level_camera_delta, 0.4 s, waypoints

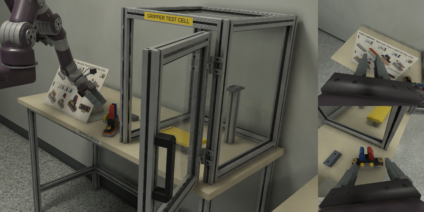R -254 569 1708, 70 68 -19, -14 -13 -98, 79. L -550 327 1926, 33 62 71, 91 0 -42, 24. Base. Camera 711, 1 32 95, 100 -4 0

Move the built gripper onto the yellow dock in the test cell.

R511527513509510481500 L500500500500500500500 B500500500
